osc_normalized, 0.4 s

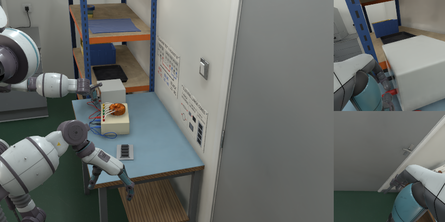R 632 -221 1104, 0 0 -100, 100 0 0, 119, tips 21 -14 152, 30 130 154, 6 130 154. L 116 834 846, 23 31 -92, 54 -83 -14, 0, tips 22 -43 133, 27 -71 137, 9 -56 79. Base. Camera 1031 -1162 1974, -19 86 -48, 97 24 4

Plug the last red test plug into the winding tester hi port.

[0.000, 0.000, 0.000, 0.000, 0.000, 0.000, -1.00, 0.000, 0.000, 0.000, 0.000, 0.000, 0.000, 0.000, 0.000, 0.000, -0.134, -0.103, 0.279, -0.032, -0.015, -0.007, 0.80, 0.006, 0.051, 0.000, -0.007, -0.056, -0.006, 0.000, 0.015, 0.065, 0.000, 0.000, 0.000]
